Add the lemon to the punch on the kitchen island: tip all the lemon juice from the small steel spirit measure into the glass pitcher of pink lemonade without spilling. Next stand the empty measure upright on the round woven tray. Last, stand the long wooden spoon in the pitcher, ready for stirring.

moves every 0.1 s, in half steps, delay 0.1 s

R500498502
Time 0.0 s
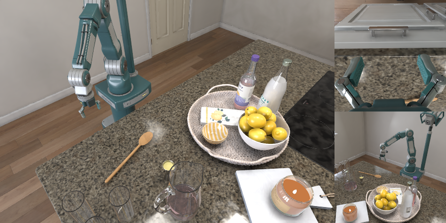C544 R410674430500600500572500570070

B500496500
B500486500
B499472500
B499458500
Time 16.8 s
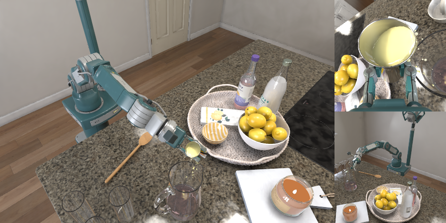C544 R522626340582539458443556440021

R500498502511504491500
R500498502511504491500
R500498502511506491500
R498498502511506491500
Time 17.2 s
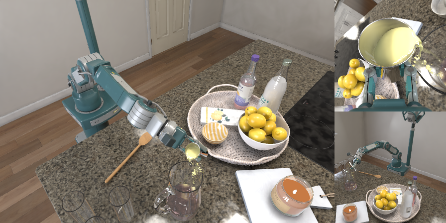C544 R522627340583537458445565448021

R500498502511504491500
R500498502511504491500
R500498502511504491500
R498498502511504491500
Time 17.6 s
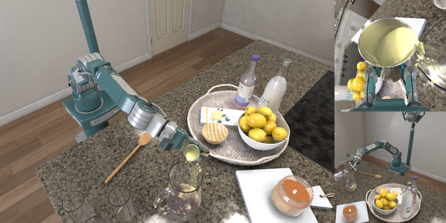C544 R523627340584535458447573456021

R498498502511504491500
R500498500511504491500
R500498500511504491500
R498498502511504491500
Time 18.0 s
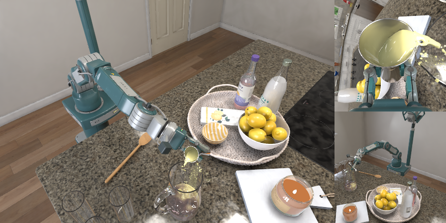C544 R523627340585533459451580464021

R498496502511504491500
R500498500511504491500
R500500500513504491500
R498500502513504491500
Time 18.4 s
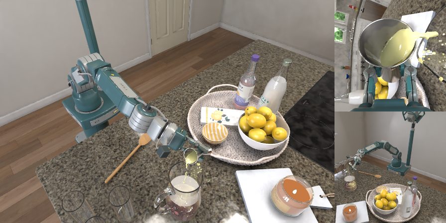C544 R524628340586531459456585473021

R498500502511504491500
R498498500511504491500
R498498500511504491500
R498500500511504491500
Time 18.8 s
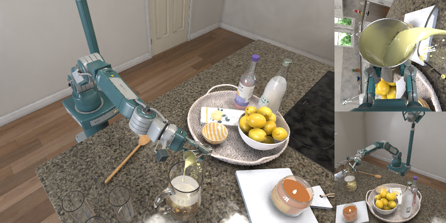C544 R524628340587529459461591483021

R498500500511504491500
R498502500513504493500
R498500500513504493500
R498498500515504491500
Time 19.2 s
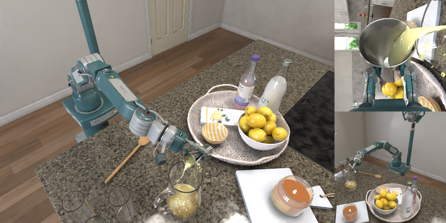C544 R524629340587528459466594493021

R498498498517504488500
R498498498519506488500
R498498498521506488500
R496496498521506486500
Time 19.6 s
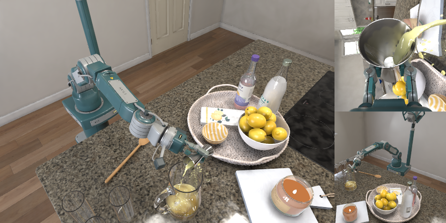C544 R524629339587527460473596506021

R496496496525508486500
R496494496527508486500
R495492494527508488500
R495490492527508488500
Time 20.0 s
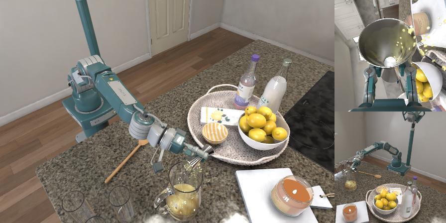C544 R524629338588526460484595526021

R495482492529508485500
R495476492529508485500
R493470495529508487500
R493472495527508488500
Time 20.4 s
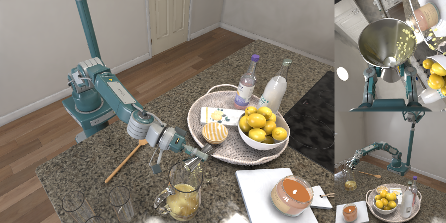C544 R524626336588526460495589546021

R493474493527508488500
R495478492525508488500
R493480493521508488500
R493482495517506490500
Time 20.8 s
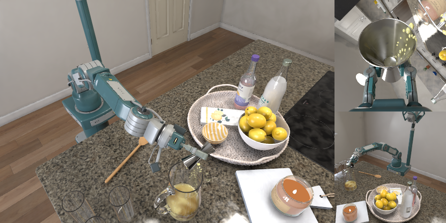C544 R523621335588526460505578562020

R494486497513504493500
R496490498510502495500
hold
hold
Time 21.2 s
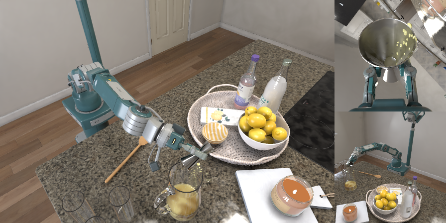C544 R522619334588526460511572569020

hold
hold
hold
hold
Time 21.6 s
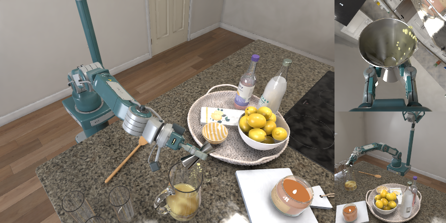C544 R522619333588526460511572569020

hold
hold
hold
hold
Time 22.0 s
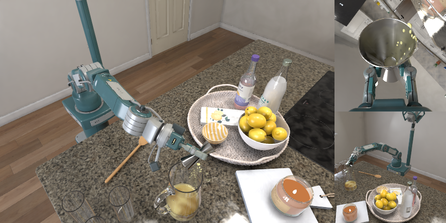C544 R522619334588526460511572569020

hold
R496496502490498505500
R496496502479494510500
R498496502461488518500
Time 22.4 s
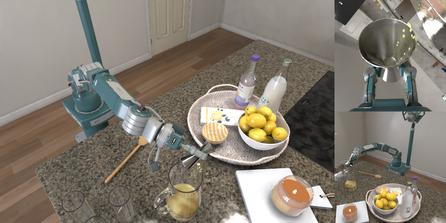C544 R522619334588526460508575566020

R498498502448484525500
R498498502434482530500
R498496502423478535500
R498496502415476540500
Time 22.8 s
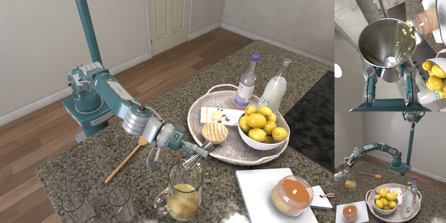C544 R522619334588525460486595528020

R496496500413474540500
R496496502413474540500
R496496502417476540500
R498496502425478535500
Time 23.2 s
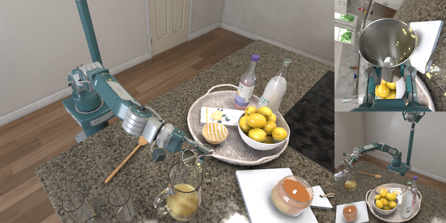C544 R522619334588525460459583463020

R498496500432480530500
R496496500442482527500
R496496502452486522500
R498498504461488518500
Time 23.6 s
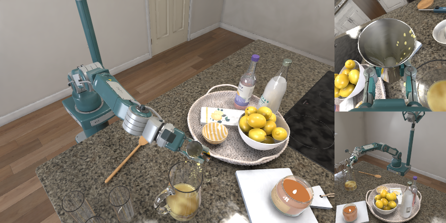C544 R522619333588526460453542423020

R501498508467490515500
R501496516473492512500
R502492522475494510500
R505492530479494510500
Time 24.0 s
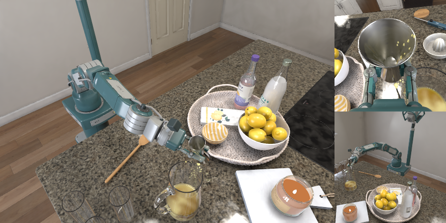C544 R523619336588525460455522414020

R507496535481494510500
R510496543483494510500
R510496549487494507500
R513496553490492505500
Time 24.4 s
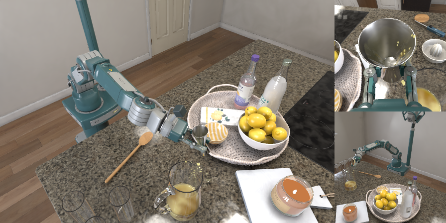C544 R525619343588526461458506410020

R517498557492492505500
R520500564494494505500
R522500570496494504500
R523500574498492504500
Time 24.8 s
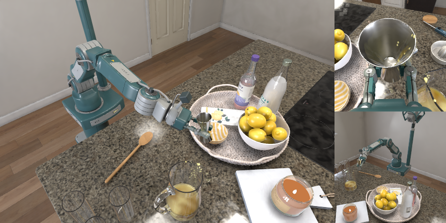C544 R530619358589527464463500407020

R525502578500490504500
R526504582502488504500
R528506584502488504500
R528506588500486504500
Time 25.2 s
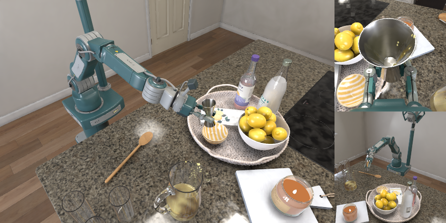C544 R536621375591530471470499405020

R528508592501484506500
R529512594501484506500
R531516594503484506500
R533516593503482506500
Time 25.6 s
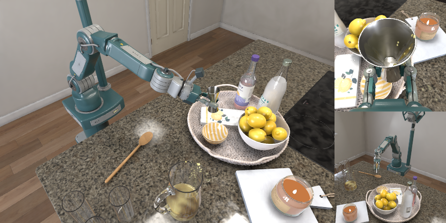C544 R543624396592534482481499402020

R533518593501482506500
R533522593501482506500
R533526593503482506500
R536526591503482506500
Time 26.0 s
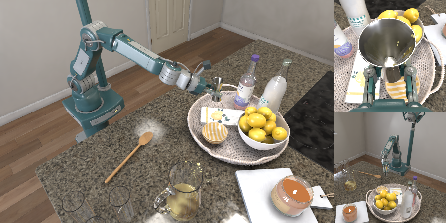C544 R549629413592538493493499400020

R540526589501484506500
R540532583500484504500
R537538577500486504500
R533538573502488504500
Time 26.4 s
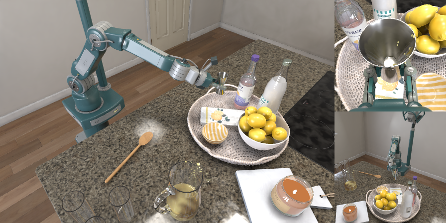C544 R559638434591542505506499400020

R531540572502488504500
R528544566500490502500
R526546560500492502500
R523548552500494502500
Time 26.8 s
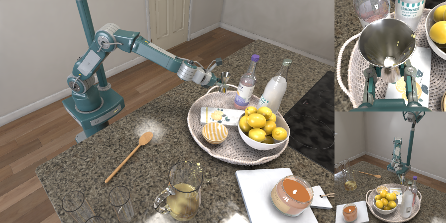C544 R566648449589544512513500401020

R520550544500494502500
R519550536
R516550527500498500500
R512548519
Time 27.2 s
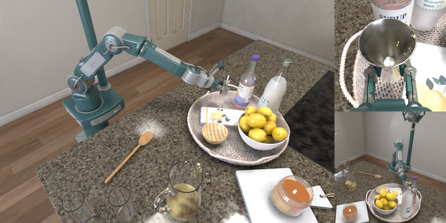C544 R571660457588545515516501401020

R507544513
R503538508
R498532504
R498526502
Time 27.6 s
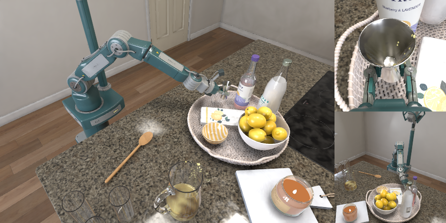C544 R572668459588545515516501401020

R498520502
R496512502
R496506500
hold
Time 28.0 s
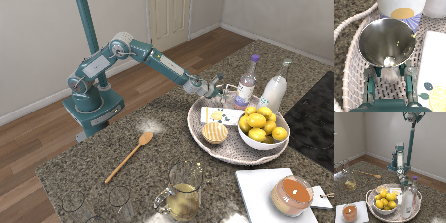C544 R572673459588545515516501401020

hold
hold
hold
R496500500
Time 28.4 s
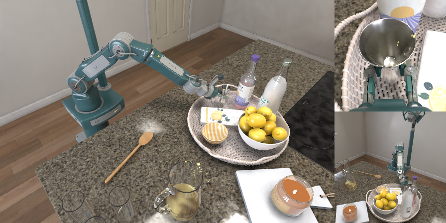C544 R572673459588545515516501401020

R496504500
R496512500
R496516500500498500500
R496518500
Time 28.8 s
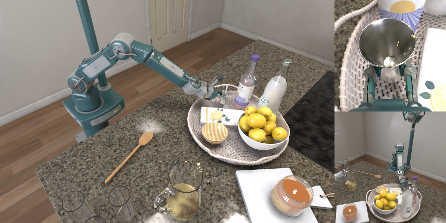C544 R572675459588545515516501401020

R496516498
R496514498
R496512500
R496510500
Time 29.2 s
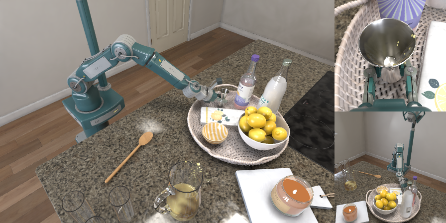C544 R572679459588545516517501401020

R496506500
R496504500
R498502500
hold
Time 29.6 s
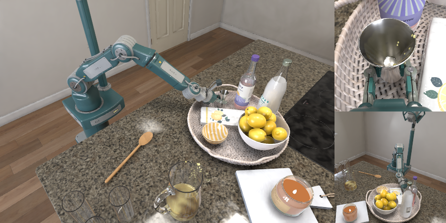C544 R572681459588545515517501401020

hold
R498502500500500500515
R498502500500500500509
hold
